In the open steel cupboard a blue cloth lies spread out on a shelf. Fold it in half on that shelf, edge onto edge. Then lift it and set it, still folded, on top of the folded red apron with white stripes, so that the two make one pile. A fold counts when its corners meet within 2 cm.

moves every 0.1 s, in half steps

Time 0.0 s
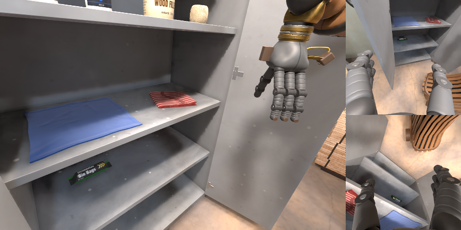C527 R567538347500600500495500400126t500425645i523574647m500574647r477574647e651482365 L507537196461542582591501542126t500576645i523426647m500426647r477426647e606473150

hold
R500502500 L500502500
R500508500e500508500 L500508500e500508500
R500516500e499518502 L500516500e501516498
R500524500e499528502 L500524500e501526498
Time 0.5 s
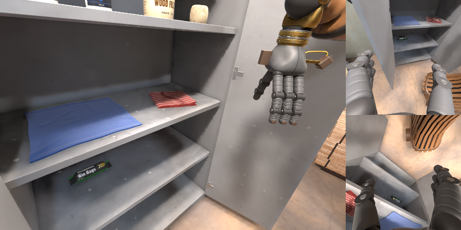C527 R567541347500600500495500400126t500425645i523574647m500574647r477574647e651484365 L507540196461542582591501542126t500576645i523426647m500426647r477426647e606475150

R500532500e500534500 L500532500e501532498
R500540500e501540498 L500540500e500540500
R500546500e501542496 L500546500e499548504
R500550500e502542491 L500550500e499550507
R500544500e501540496 L500544500e499546504
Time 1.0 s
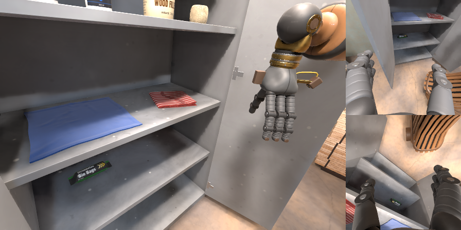C527 R567553347500600500495500400126t500425645i523574647m500574647r477574647e651495364 L507552196461541582591501542126t500576645i523426647m500426647r477426647e606487151

R500540500e500540500 L500540500e500540500
R500538500e502540501 L500538500e501538498
R500540500e500540500 L500540500e500540500
R500542500e501540498 L500540500e500540500
R500540500e500540500 L500540500e500540500
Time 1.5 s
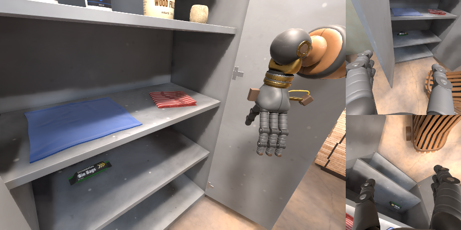C527 R567564347500600500495500400126t500425645i523574647m500574647r477574647e651506364 L507563196461542582591501542126t500576645i523426647m500426647r477426647e606498151

R500540500e500540500 L500540500e500540500
R500538500e502540501 L500540500e500540500
R500538500e502540501 L502538501e501538498
R502538501e500540503 L502536501e500536497
R502540501e500540500 L500540500e500540500
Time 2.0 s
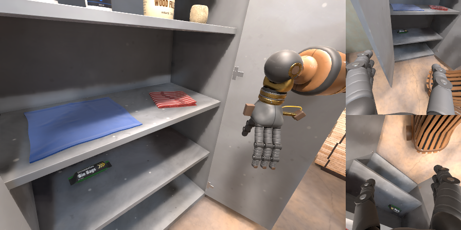C527 R567574347500600500495500400126t500425645i523574647m500574647r477574647e651517364 L507573196461542582591501542126t500576645i523426647m500426647r477426647e606509151

R500540500e500540500 L500540500e500540500
R500538500e500540500 L500538500e501538498
R500540500e501540498 L500540500e500540500
R500540500e500540500 L500540500e500540500
R500540500e500540500 L500540500e500540500
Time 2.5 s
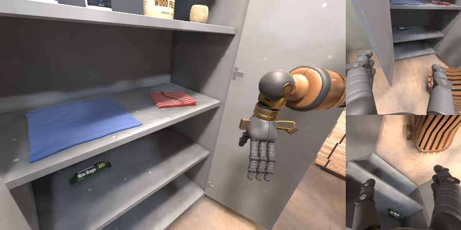C527 R567586347500600500495500400126t500425645i523574647m500574647r477574647e651528364 L507585196461542582591501542126t500576645i523426647m500426647r477426647e606520151

R500536500e500540500 L500538500e500538497
R500538500e500540500 L500538500e500538497
R500542500e500540500 L501540498e500540500
R500540500e500540500 L500540500e500540500
R500538500e500540500 L500538500e500540500
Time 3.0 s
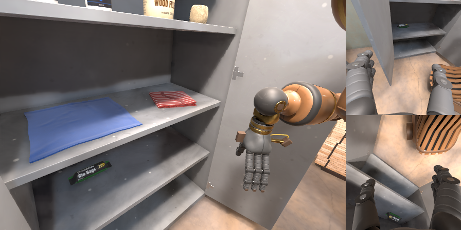C527 R567597347500600500495500400126t500425645i523574647m500574647r477574647e651539364 L507596196461541582591501542126t500576645i523426647m500426647r477426647e606531151

R500538500e500540500 L500538500e500538500
R500538500e500540500 L500538500e500538500
R500538500e502540501 L500538500e500538500
R500536500e500538503 L500536500e500538497
R500532500e501538506 L500532500e501532493
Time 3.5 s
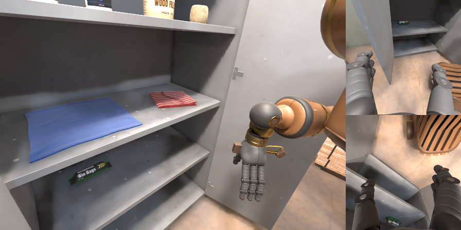C527 R567608347500600500495500400126t500425645i523574647m500574647r477574647e651550364 L507606196461542582591501542126t500576645i523426647m500426647r477426647e606541151

R501524498e498534509 L500524500e502526491
R501516498e501522506 L500516500e502516494
hold
hold
E500499
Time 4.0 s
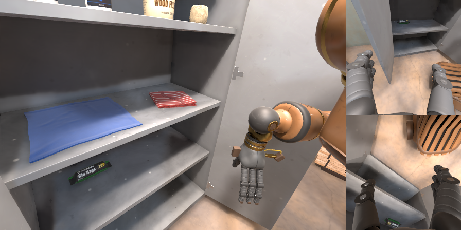C527 R567610347500600500495500400126t500425645i523574647m500574647r477574647e651555365 L507609196461542582591501542126t500576645i523426647m500426647r477426647e606545149

E509486
E525459
E542432
E550418
E545427
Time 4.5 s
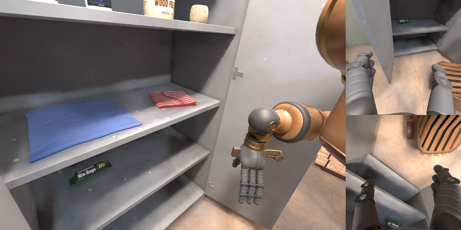C527 R567610347500600500495500400126t500425645i523574647m500574647r477574647e651555365 L507609196461542582591501542126t500576645i523426647m500426647r477426647e606545150

hold
hold
hold
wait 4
Ri500501500r500501500
Ri500507497r500507497
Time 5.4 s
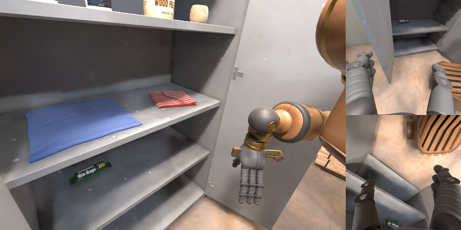C527 R567610347500600500495500400126t500425645i523574647m500574647r477574647e651555365 L507609196461542582591501542126t500576645i523426647m500426647r477426647e606545150

Ri500516492r500516492
Ri500518490r500518490
Ri500520487r500520487
Ri500514490r500514490
Ri500510492r500510492
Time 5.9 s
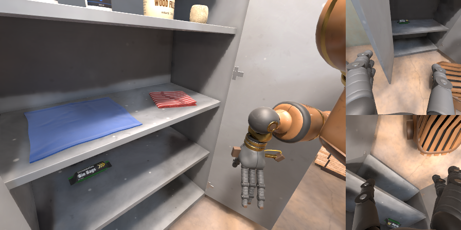C527 R567610347500600500495500400126t500424645i523596635m500574647r477596635e651555365 L507609196461542582591501542126t500576645i523426647m500426647r477426647e606545150

hold
hold
R452494506497494510500t500503500m500498500
R405488514495490516500t500508503i500498502m500487504r500498502
R386480518494488519500t500503500i500501500m500497500r500501500
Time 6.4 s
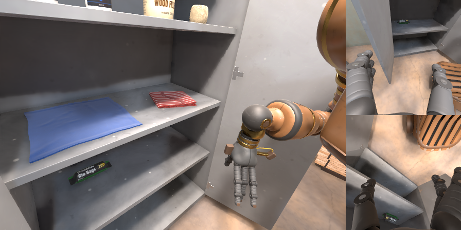C527 R557609348494600498499498400125t500427646i523602629m500570648r477602629e643558370 L507609196461541582591501542126t500576645i523426647m500426647r477426647e606545150

R387472520496488521500t500507499m500494499
R390464520496490521500t500507501i500499500m500494501r500499500
R396458521496492521500t500516503i500496503m500475503r500496503
R398452524496492521500t500503499i500501499m500498499r500501499
R401446525496492518500t500506498m500500497
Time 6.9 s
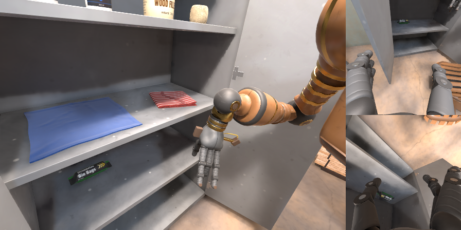C527 R530600353477597493509495400097t500439648i523597634m500553650r477597634e620560386 L507609196461542582591501542126t500576645i523426647m500426647r477426647e606545150

R404438525496492518500t500504497
R408432527499494518500t500507498m500497498
R413428528499496518500t500502499m500497499
R419424529499496518500t500503500m500495500
R424418529499496518500t500502500m500495500
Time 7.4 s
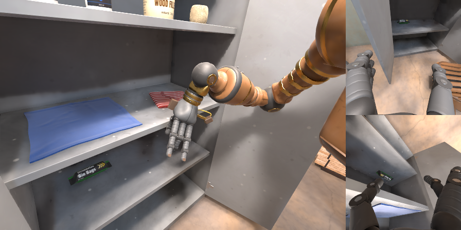C527 R502580361461591489516495401092t500444645i523600631m500554646r477600631e600554399 L507609196461542582591501542126t500576645i523426647m500426647r477426647e606545150

R427414530498498517500t500507500m500494500
R433410531498498517500t500509500m500495500
R440412527498498517500m500495500
R465444517498500511500t500501500m500495500
Rt500499500
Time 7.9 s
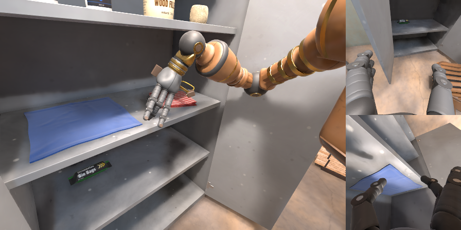C527 R485559368449585487518496402077t500452645i523601631m500546646r477601631e587543408 L507609196461542582591501542126t500576645i523426647m500426647r477426647e606545150

Rt500501500m500498500
R502500499t500503500
R497500500500498500500t500505500i500501499m500492500r500501499
R476504495500490503500t500501500i500502498m500498500r500502498
R453510491499482506500i500503497m500502500r500503497
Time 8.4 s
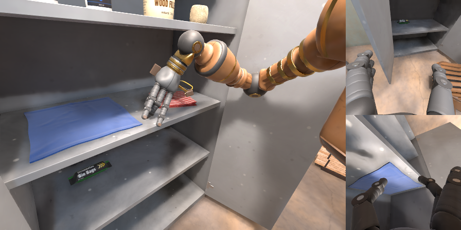C527 R483559368448584485521496402069t500454645i523600632m500541646r477600632e586545406 L507609196461542582591501542126t500576645i523426647m500426647r477426647e606545150

R440512487500480507500m500505500
R440512487500480507500t500499500m500504500
R443510488499478506500t500499500
R443510488501478504500t500498500m500502500
R442510489502478503500
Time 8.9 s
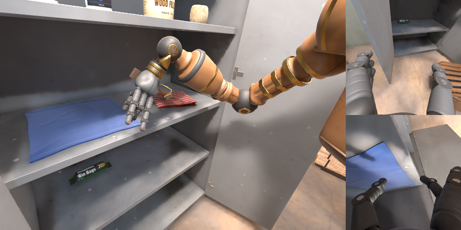C527 R467562364448582474541497409075t500453645i523600631m500546646r477600631e571556390 L507609196461542582591501542126t500576645i523426647m500426647r477426647e606545150

R440510487503478500500m500502500
R440510487502478496500
R440508487505478494500t500499500
R440508487508476491500m500501500
R442508486509478488500t500498500m500501500
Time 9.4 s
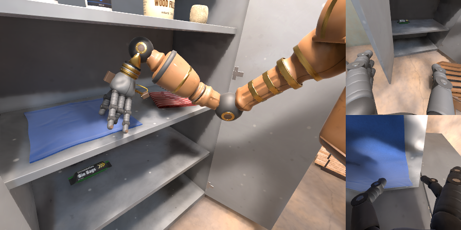C527 R452565361457584467558498419078t500451645i523600631m500547647r477600631e550556375 L507609196461542582591501542126t500576645i523426647m500426647r477426647e606545150

R445508487512480483500
R450508487514480482500m500501500
R468502491510488490500
R490500497505496496500
hold
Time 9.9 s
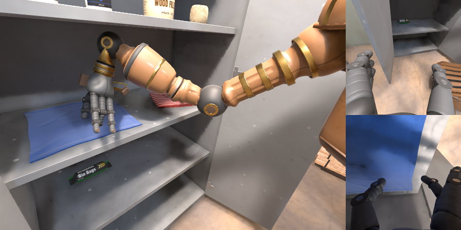C527 R441567358474591469571496429080t500450645i523600631m500548647r477600631e534547364 L507609196461542582591501542126t500576645i523426647m500426647r477426647e606545150

hold
R500516500504502499500
R500532500510502497500
R500536500510502497500
R498532501508502497500
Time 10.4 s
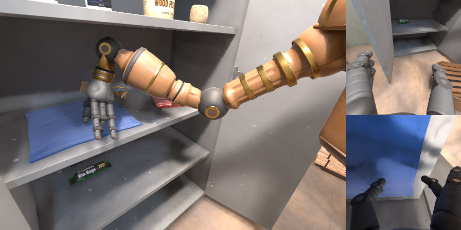C527 R441571358475593474570499429080t500450645i523600631m500548647r477600631e535549362 L507609196461542582591501542126t500576645i523426647m500426647r477426647e606545150

R500526500
R500516500
R500508500
hold
hold
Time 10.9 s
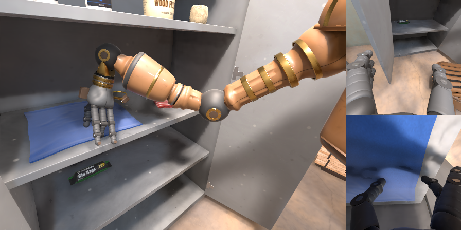C527 R441576358475594476569500428081t500450645i523600631m500548646r477600631e535550361 L507609196461541582591501542126t500576645i523426647m500426647r477426647e606545150

R496506505t500505500i500502498m500496500r500502498
R493506508t500509500m500490500
R491506512t500503500m500493500
R491506512t500515499i500500499m500475497r500500499
R491506512t500528495i500498502m500457488r500498502
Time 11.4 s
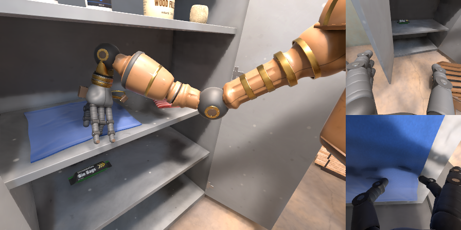C527 R439576360475594476569500428064t500458645i523599632m500539646r477599632e534548362 L507609196461541582591501542126t500576645i523426647m500426647r477426647e606545150

R490506510t500539488i500495504m500447477r500495504
R492506509t500539486i500495504m500458478r500495504
R492504509t500531487i500494504m500475487r500494504
R490502510t500524491i500495503m500481493r500495503
R491502512t500527488i500496503m500475488r500496503
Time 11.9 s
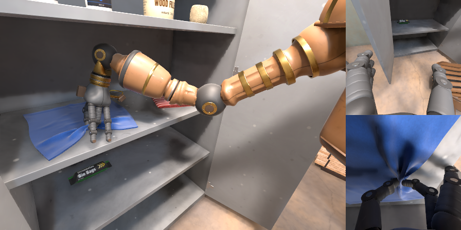C527 R436576363475594476570500428003t500483642i523591639m500504637r477590639e532545362 L507609196461541582591501542126t500576645i523426647m500426647r477426647e606545150

R490504513t500528486i500494504m500473485r500494503
R490506513502502499500t500529485m500472483
R491506512t500530484i500498501m500471482r500497502
R491506512t500530483m500470481r500495502
Rt500530482i500499501m500469480
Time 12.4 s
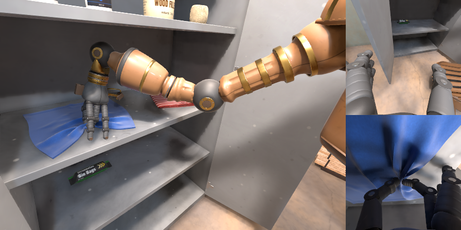C527 R434576365475594477569500428002t500484644i523588641m500504639r477585642e530542363 L507609196461541582591501542126t500576645i523426647m500426647r477426647e606545150

R498504504498500501500i500497502r500497501
R506492498495500504500i500498501r500496502
R511480492490500507500i500500499
R518470484489500508500t500529484i500499500m500471482
R526468475489500508500t500524488i500496502m500478488r500496501
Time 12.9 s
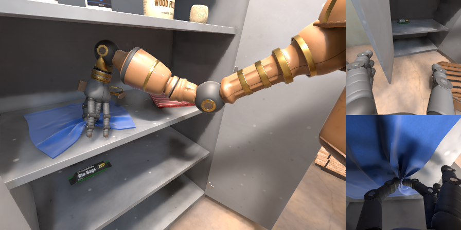C527 R436572364471591471569499428002t500484644i523586641m500504639r477578645e533545365 L507609196461542582591501542126t500576645i523426647m500426647r477426647e606545150

R533470467487500510500t500518492i500493504m500485494r500496501
R538476461487500510500t500519491m500484493r500498501
R543478457487500510500t500523489m500479490r500501500
R543480457486500511500t500526486i500499500m500475485r500502499
R536480465486500511500t500530484m500471482r500502499
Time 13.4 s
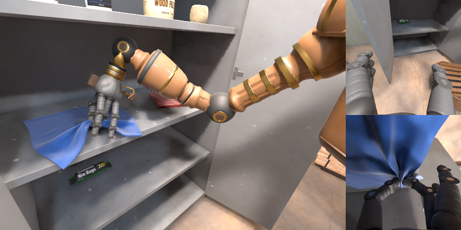C527 R446565353462584462569498428003t500483644i523579645m500503640r477576646e544555368 L507609196461542582591501542126t500576645i523426647m500426647r477426647e606545150

R525480476486498511500t500533481m500468477
R508476494484498512500t500531483i500498500m500470480
R493472510485500514500t500525487i500496502m500476487r500498501
R478474527485500514500t500520491i500494502m500484493r500495502
R466476538485500514500t500516493i500496502m500489496r500497501
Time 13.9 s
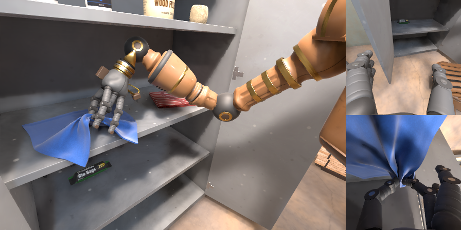C527 R447559352453574451570496428003t500483644i523576646m500504641r477575646e550555375 L507609196461542582591501542126t500576645i523426647m500426647r477426647e606545150

R461478545488500511500i500499500r500501500
R461482545492500509500i500502499m500488495
R476488528494500505500i500503499r500503499
R492496509m500486494
R500500500
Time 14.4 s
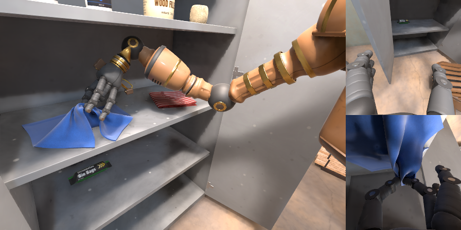C527 R439555361449567445570495429003t500485644i523577646m500505642r477577646e547549380 L507609196461542582591501542126t500576645i523426647m500426647r477426647e606545150

Rt500516493
Rm500485493
hold
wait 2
R480504517503500498500
R461512535506500495500
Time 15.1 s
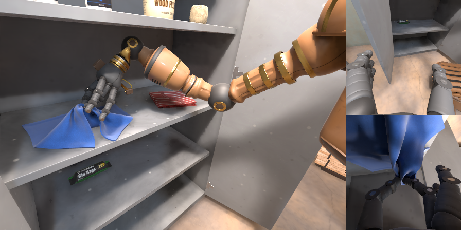C527 R437555362450567446570495429003t500485644i523577646m500506643r477577646e545548379 L507609196461542582591501542126t500576645i523426647m500426647r477426647e606545150

R455518539507500492500t500517492i500501500m500482491r500501499
R459524536508502491500t500520490m500478487
R466528531510502493500t500524488m500474484
R472534526508500494500t500526486i500500499m500470480
R478538521506500495500t500529483i500501499m500466476
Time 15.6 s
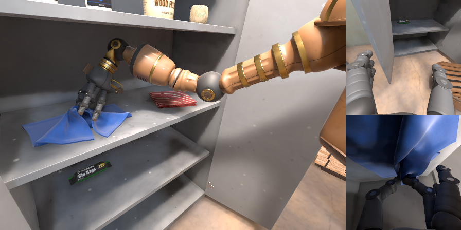C527 R427563371455574451570495429002t500486644i523578645m500505643r477578645e533539376 L507609196461542582591501542126t500576645i523426647m500426647r477426647e606545150

R485538516506502495500t500532481i500500499m500463472
R491538512506502495500
R495534506i500499500
R498522501
R500506500502500499500t500529482m500465475r500499501
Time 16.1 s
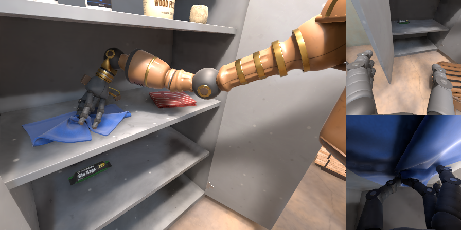C527 R425572374457577453569495428001t500487644i523577645m500505642r477578645e531537374 L507609196461542582591501542126t500576645i523426647m500426647r477426647e606545150

Rt500524487i500497502m500472482r500497502
Rt500519491i500495502m500479489r500494502
Rt500515494i500497502m500484493r500496501
Ri500500501r500500499
Rt500516493i500502499r500503499
Ri500502499r500504499
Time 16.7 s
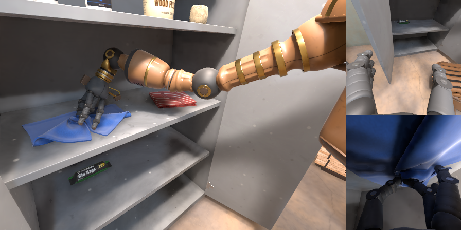C527 R425572374457578454570496428002t500486645i523575646m500506644r477575646e530536374 L507609196461542582591501542126t500576645i523426647m500426647r477426647e606545150

R500500503i500503498r500503499
R498500504t500511495i500510495m500491496r500510496
R496498505t500500499i500517491m500505501r500517491
R495496506t500492500i500519489m500515503r500519489
R493490508t500494500i500516489m500512503r500513491
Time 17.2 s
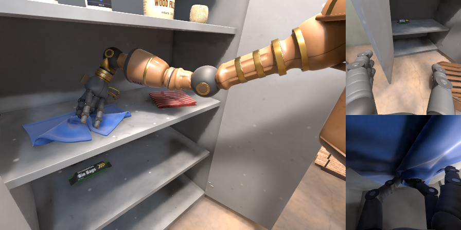C527 R424572375457578454570496428009t500485644i523591638m500512645r477592638e529535374 L507609196461542582591501542126t500576645i523426647m500426647r477426647e606545150

R493482508t500489501i500511491m500515502r500509492
R496474501t500494500m500506500r500507494
R508466487503496498500t500492500m500506500
R517466472505492496500t500495500
R523474458503492498500t500494500m500505500
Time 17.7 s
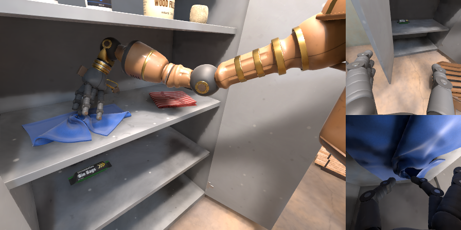C527 R425565373459579454571496430033t500474645i523602629m500525647r477603629e528534374 L507609196461542582591501542126t500576645i523426647m500426647r477426647e606545150

R529486448502492496500t500495500m500505500
R534494442502492496500t500495500m500505500
R536498438502492499500t500495500m500505500
R536502435502492499500t500496500m500504500
R532502443500492497500t500497500
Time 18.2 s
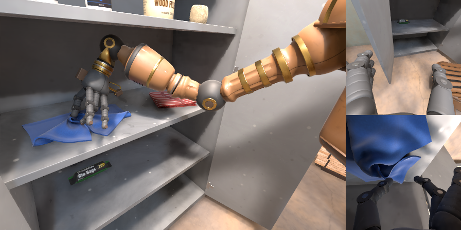C527 R435563355465581453576496436048t500467645i523602629m500532647r477603629e534544369 L507609196461542582591501542126t500576645i523426647m500426647r477426647e606545150

R520500467
hold
R500500500
hold
R499502498503498500500
